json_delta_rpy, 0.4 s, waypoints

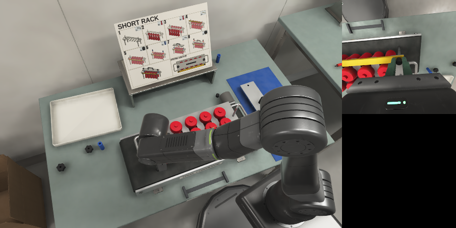R 420 332 233, 0 0 -100, 17 99 0, 17. Base. Camera 130 457 1082, 43 -26 -87, -50 -86 1

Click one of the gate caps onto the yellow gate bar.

{"arm": {"position": {"x": -0.9, "y": -0.4, "z": -4.8}, "grip": 0.07}, "base": {"forward": 0.0, "left": -0.1, "turn_left": 0.0}}
